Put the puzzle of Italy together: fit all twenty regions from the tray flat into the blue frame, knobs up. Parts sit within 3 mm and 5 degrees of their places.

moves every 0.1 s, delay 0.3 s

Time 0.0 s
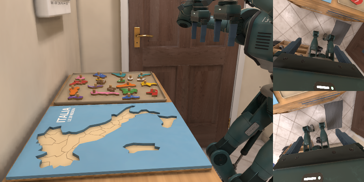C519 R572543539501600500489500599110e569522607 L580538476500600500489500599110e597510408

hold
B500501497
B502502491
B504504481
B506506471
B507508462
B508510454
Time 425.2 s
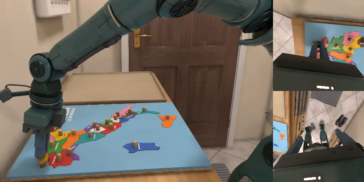C519 R603521522500600500580500559110e660499559 L445591379481598501505500600011e518499362

hold
hold
hold
hold
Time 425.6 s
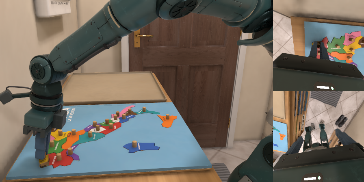C519 R603521522500600500580500559110e660499559 L445592379481598501505500600011e518499362

hold
L500500501
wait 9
L501500500
L501501499
hold
hold
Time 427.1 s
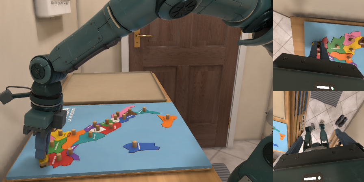C519 R603521522500600500580500559110e660499559 L445592379481598501505500600011e518499362

hold
L500501500
L499502500
L499502500
hold
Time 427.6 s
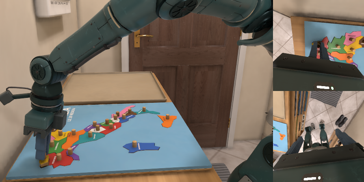C519 R603521522500600500580500559110e660499559 L446592379481598501505500600011e518499362

L500501501
L500502501
L500502500
L500502500
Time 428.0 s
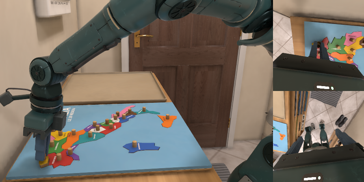C519 R603521522500600500580500559110e660499559 L445593379481598501505500600011e518499362

L500502500
hold
L500501500
L500501500
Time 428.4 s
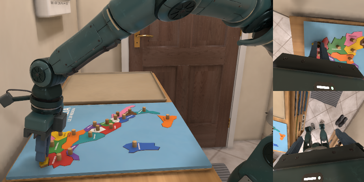C519 R603521522500600500580500559110e660499559 L445594379481598501505500600011e518500362

L500502500
hold
L500501500
L500501500
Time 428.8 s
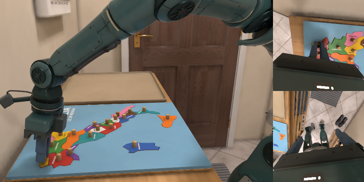C519 R603521522500600500580500559110e660499559 L445594379481598501505500600011e518500363

hold
L500501500
L500502500
hold
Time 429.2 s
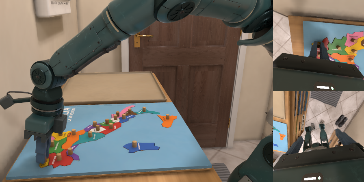C519 R604521522500600500580500559110e660499559 L445595379480598501505500600011e517500363

L500500500
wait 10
L500500500500501500514
L500500500500501500508
L500500500500500500500
